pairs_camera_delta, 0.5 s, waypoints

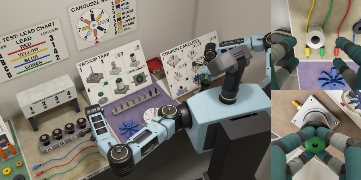R 413 -55 1685, 6 70 71, 32 -69 65, 0, tips 19 -8 130, 19 8 130, -19 7 129, -19 -9 130. L -175 253 1432, 5 70 71, -49 -60 63, 55, tips 19 36 131, 19 -35 131, -19 -35 131, -19 36 131. Base. Camera 1315, -5 -70 -71

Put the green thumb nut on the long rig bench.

R: position x=+0 y=-1 z=-1 rotation rx=-3.6 ry=-48.6 rz=-49.7 thumb thumb_x=-1 thumb_y=+7 thumb_z=-3 index index_x=+0 index_y=-11 index_z=-5 middle middle_x=+0 middle_y=-11 middle_z=-6 ring ring_x=+0 ring_y=+12 ring_z=-6 | L: position x=+0 y=+0 z=+0 grip=+1 thumb thumb_x=+0 thumb_y=+0 thumb_z=+0 index index_x=+0 index_y=+0 index_z=+0 middle middle_x=+0 middle_y=+0 middle_z=+0 ring ring_x=+0 ring_y=+0 ring_z=+0
